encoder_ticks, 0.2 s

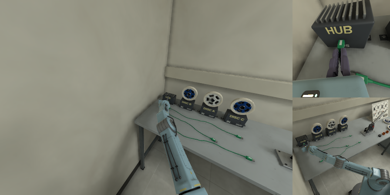R joints -14 80 -46 36 -5 10 -131, 949 -28 46, 89 -30 -35, -32 -95 0, 6. Torso joints 472. Base. Camera 30 186 625, 87 1 -50, 1 -100 0
1893,2954,1530,2454,1990,2160,556,6,472,0,0,2048

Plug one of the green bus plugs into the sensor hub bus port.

1896,2957,1531,2444,1988,2166,554,27,472,0,0,2048
